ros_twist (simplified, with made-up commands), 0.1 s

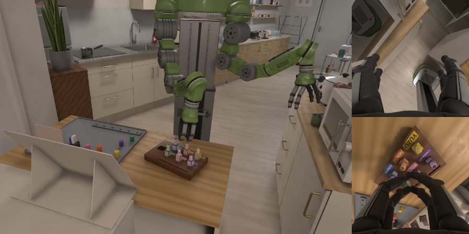R 578 -61 131, 5 -13 -99, 98 21 2, 0, tips 18 -4 147, 18 7 147, -18 6 146, -18 -6 146. L 389 510 254, 15 14 -98, 46 -89 -6, 126, tips 18 74 147, 18 -74 147, -18 -74 147, -18 74 147. Base. Camera 1491 -75 672, -90 -3 -43, -5 100 4

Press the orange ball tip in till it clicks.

right_twist: {linear: {x: -0.029, y: -0.003, z: -0.052}, angular: {x: 0.00, y: 0.00, z: 0.00}}
right_gripper: {position: 0.000}
right_thumb: {thumb_x: 0.000, thumb_y: 0.000, thumb_z: 0.000}
right_index: {index_x: 0.000, index_y: 0.000, index_z: 0.000}
right_middle: {middle_x: 0.000, middle_y: 0.000, middle_z: 0.000}
right_ring: {ring_x: 0.000, ring_y: 0.000, ring_z: 0.000}
left_twist: {linear: {x: 0.003, y: -0.002, z: 0.000}, angular: {x: 0.00, y: 0.00, z: 0.00}}
left_gripper: {position: 0.126}
left_thumb: {thumb_x: 0.000, thumb_y: 0.000, thumb_z: 0.000}
left_index: {index_x: 0.000, index_y: 0.000, index_z: 0.000}
left_middle: {middle_x: 0.000, middle_y: 0.000, middle_z: 0.000}
left_ring: {ring_x: 0.000, ring_y: 0.000, ring_z: 0.000}
cmd_vel: {linear: {x: 0.000, y: 0.000}, angular: {z: 0.00}}
